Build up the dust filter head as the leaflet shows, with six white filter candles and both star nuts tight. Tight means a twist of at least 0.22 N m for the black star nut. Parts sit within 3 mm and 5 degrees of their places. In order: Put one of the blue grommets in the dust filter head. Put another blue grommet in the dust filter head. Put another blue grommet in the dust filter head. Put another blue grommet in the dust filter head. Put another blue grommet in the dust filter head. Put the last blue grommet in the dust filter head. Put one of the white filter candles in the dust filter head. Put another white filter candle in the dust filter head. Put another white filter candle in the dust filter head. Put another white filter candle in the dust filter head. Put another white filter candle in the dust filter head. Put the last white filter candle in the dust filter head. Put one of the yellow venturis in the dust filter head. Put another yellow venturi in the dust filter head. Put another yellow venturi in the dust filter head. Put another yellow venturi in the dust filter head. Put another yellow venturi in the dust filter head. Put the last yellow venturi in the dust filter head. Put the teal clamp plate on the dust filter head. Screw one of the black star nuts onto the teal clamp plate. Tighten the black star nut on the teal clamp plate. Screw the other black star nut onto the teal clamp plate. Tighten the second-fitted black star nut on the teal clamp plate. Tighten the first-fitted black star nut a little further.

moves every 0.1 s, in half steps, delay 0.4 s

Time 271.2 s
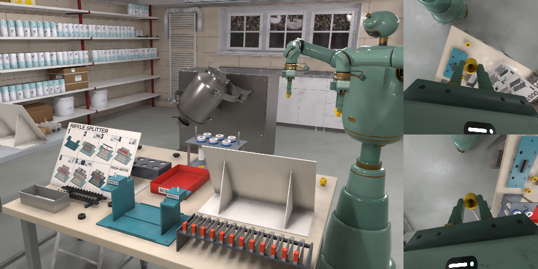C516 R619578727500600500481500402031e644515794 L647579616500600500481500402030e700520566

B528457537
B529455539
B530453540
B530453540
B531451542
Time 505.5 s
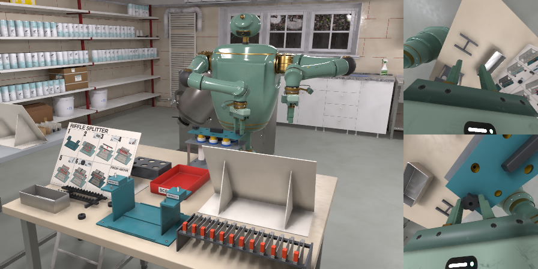C516 R547620666500600500455500589036e481554696 L603598640500600500489500401040e670535665

R500498500498570499500
R500498500500542500500
R500498500500514500500
hold
hold
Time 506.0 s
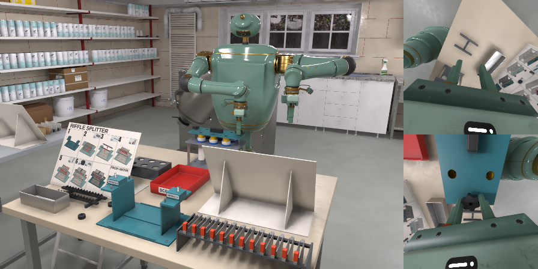C516 R547620666500600500525500597036e482561697 L603598641500600500489500401040e670535665

R500498500500498500514
R500498500500500500512
hold
hold
R500498503500492500500
R500498503500454500500
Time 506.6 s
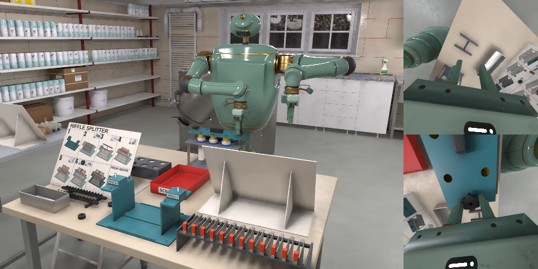C516 R547620666500600500537500593045e482563698 L603598641500600500489500401040e670535665

R500500500500414500500
R500500500498398499500
R499498502501398498500
R499498502500396500500
R500500500500396500500
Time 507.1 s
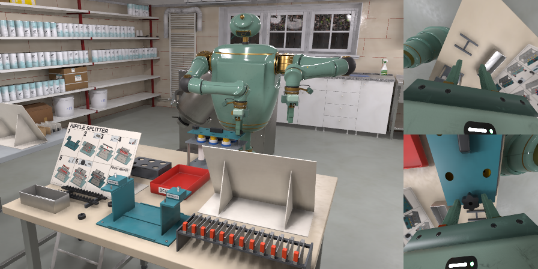C516 R547619666499600500523500597048e482561697 L603598641500600500489500401040e670535665

R502500501500396500500
R502498501500396500500
R500498500500396500500
R500500500500396500500
R499500502500396500500
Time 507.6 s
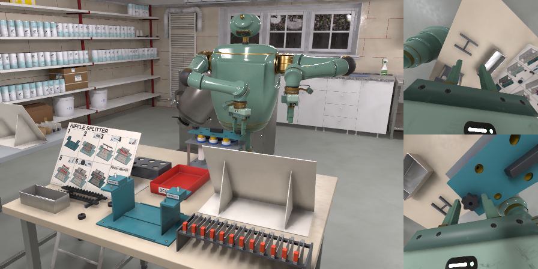C516 R547620666500600500431500572048e482552695 L603598641500600500489500401040e670535665

R499498502501396498500e501482498
R500498500501396498500e501484498
R500500500498396499500
R502498501498396499500
R502498501500394500500
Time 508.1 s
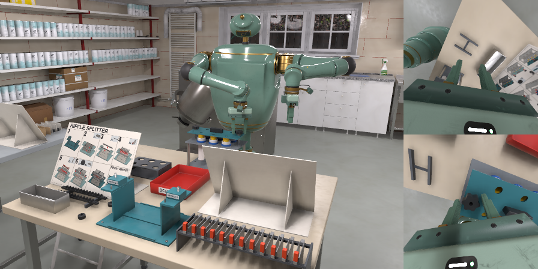C516 R547620666500600500402500480048e483544693 L603598641500600500489500401040e670535665

R500498500500396500500
R500498500500396500500
R500498500500396500500
R499500502500398500500
R499498502500396500500
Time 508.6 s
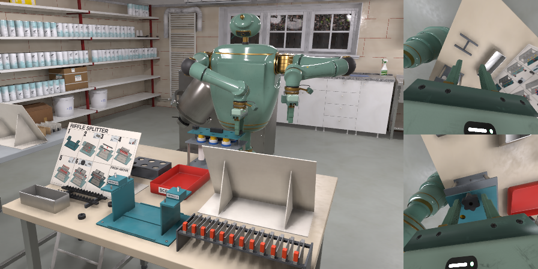C516 R547620666500600500465500406048e485539693 L603598640500600500489500401040e670535665

R502498501500396500500
R500498500500396500500
R499500502500396500500
R499500502500396500500
R500500500500404500500
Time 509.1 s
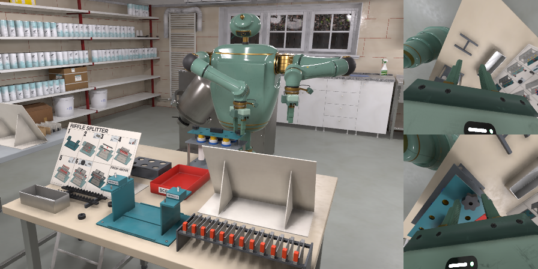C516 R547620666500600500560500420048e487533692 L603598640500600500489500401040e670535665

R502498501500442500500
R502498501500480500500
hold
hold
R499500502500498500500
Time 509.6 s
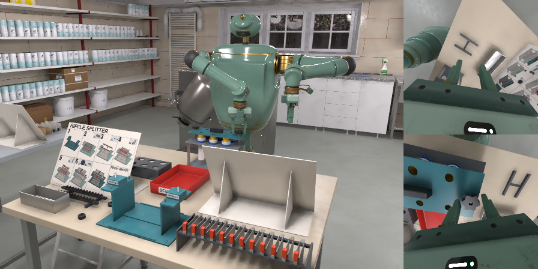C516 R547620666500600500600500506048e489530692 L603598641500600500489500401040e670535665

R498502499500498500496
hold
R499500502500500500496
R500498503
R500498500500500500496
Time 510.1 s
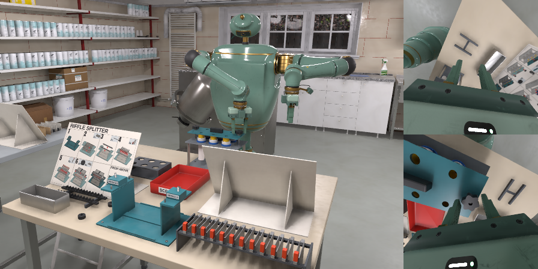C516 R547620666500600500599500516048e489529692 L603598641500600500489500401040e670535665

hold
R500500500500500500496
hold
R500500500500504500496
R500500500500532500500
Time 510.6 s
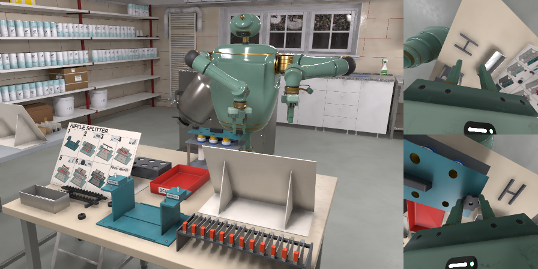C516 R547620666500600500599500516037e489530692 L603598641500600500489500401040e670535665

R500500500500562500500e492512501
R500500500500572500500
R499500502500574500500
R499500502500576500500
R499500502500576500500
R499500502500576500500
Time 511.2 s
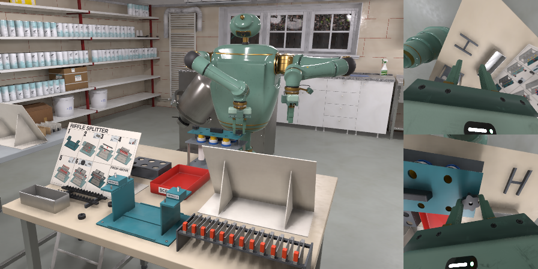C516 R547620666500600500599500484036e488531692 L603598641500600500489500401040e670535665

R499500502500576500500
R499500502500574500500
R500500503500574500500
R500500503500576500500
R499500502500576500500
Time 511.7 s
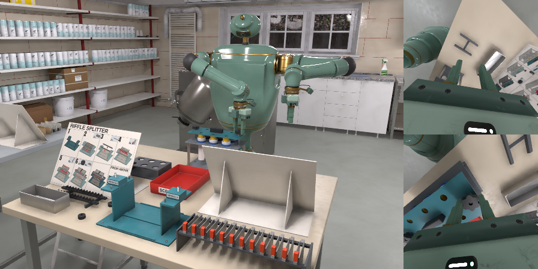C516 R547620666500600500563500423036e487533692 L603598640500600500489500401040e670535665

R500500500500576500500
R500500500500574500500e493520502
R500500500501574498500
R500500500501574498500
R500500500500574500500
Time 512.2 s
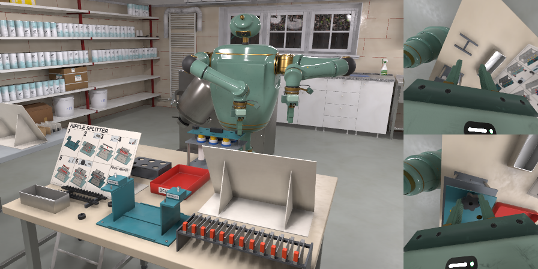C516 R547620666500600500496500400036e485536692 L603598640500600500489500401040e670535665

R500500500500576500500
R500500500500576500500
R499500502500576500500
R499500502500574500500
R499500502500574500500
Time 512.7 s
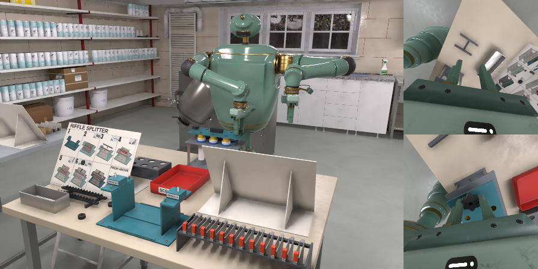C516 R547620666500600500431500428036e484541693 L603598641500600500489500401040e670535665

R499500502500574500500
R500498503500576500500
R500498503500576500500
R499498502501576498500
R499498502501574498500
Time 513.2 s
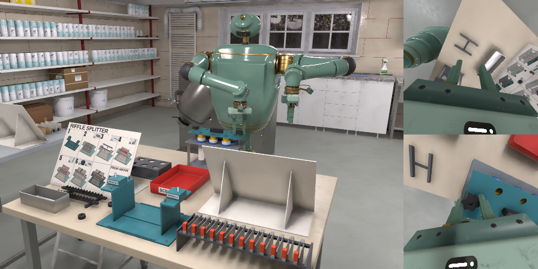C516 R547620666500600500400500492036e482545694 L603598640500600500489500401040e670535665

R499498502500574500500
R499498502500574500500e498526506
R499498502500576500500
R499498502500576500500
R499498502500574500500
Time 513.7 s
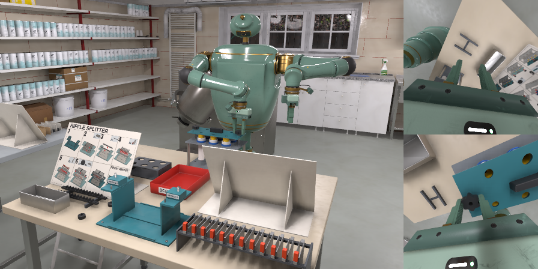C516 R547620666500600500420500560036e482550695 L603598640500600500489500401040e670535665

R499498502500576500500
R499498502500574500500
R499498502500574500500
R499498502500570500500
R499498502500544500500
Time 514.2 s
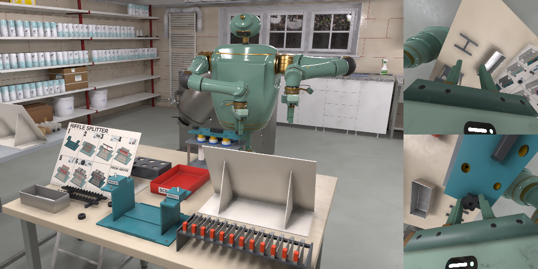C516 R547620666500600500481500598036e481557696 L603598640500600500489500401040e670535665

hold
hold
R499498502500498500514
R499498502500498500512
hold
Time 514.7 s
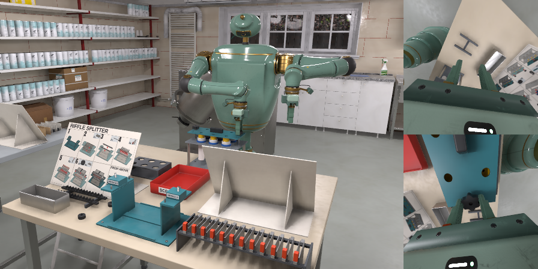C516 R547620666500600500536500593036e482562698 L603598640500600500489500401040e670535665

hold
R502500501500492500500
R502500501500456500500
R500498500500416500500
R500498500500398500500
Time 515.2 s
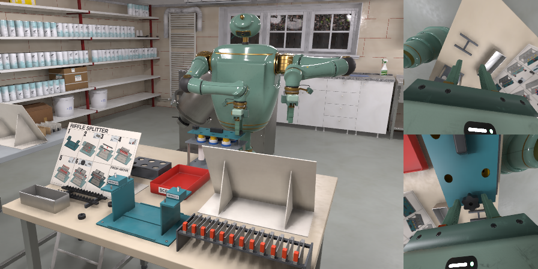C516 R546620666500600500535500593048e482562698 L603598641500600500489500401040e670535665

R500500500500396500500
R499500502501396498500
R499498502501396498500
R500498500498396499500
R500500500498396499500
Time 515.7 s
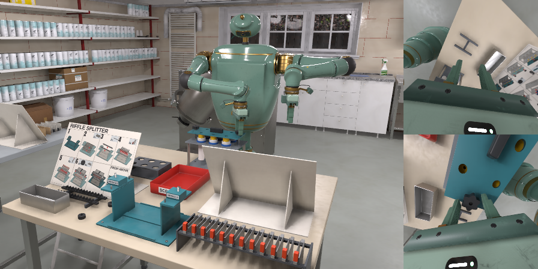C516 R547620666500600500482500598048e481557696 L603598641500600500489500401040e670535665

R499500502500396500500
R502498501500396500500
R502498501500396500500e505480497
R500498500500396500500e505482497
R500498500500396500500
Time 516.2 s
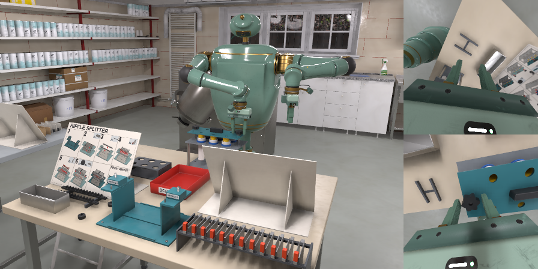C516 R547620666500600500407501537048e482549694 L603598641500600500489500401040e670535665

R499500502500396500500
R500498503500396500500
R500498503500396500500
R499500502500396500500
R500500500500396500500
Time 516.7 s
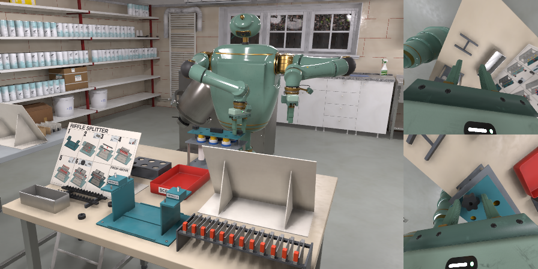C516 R547620666500600500425500434048e484542693 L603598641500600500489500401040e670535665

R500500500500396500500
R499498502500396500500
R500498503501396498500
R502500501501394498500
R498500499500396500500
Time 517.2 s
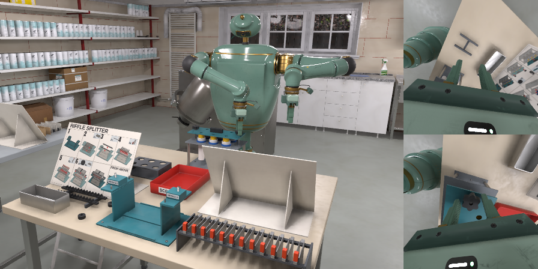C516 R547620666500600500515500401048e486536692 L603598641500600500489500401040e670535665

R500498500500396500500
R500498500500396500500
R500500500500404500500
R500500500500440500500
hold
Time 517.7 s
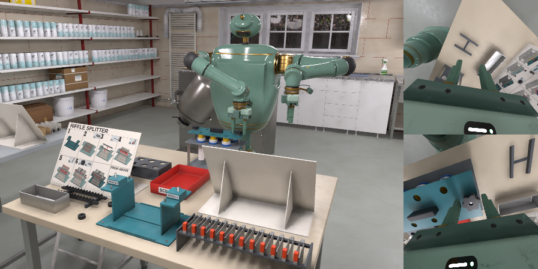C516 R547620666500600500592500460048e488532692 L603598640500600500489500401040e670535665

hold
hold
R499498502500496500500
R499498502500494500496
R499500502500496500500
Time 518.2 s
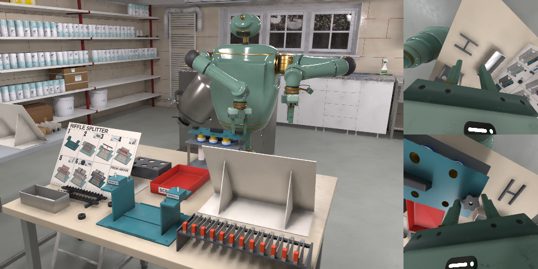C516 R547620666500600500599500516048e489530692 L603598640500600500489500401040e670535665

R502500501500498500496
hold
R500498500500500500496
hold
R499498502500500500496
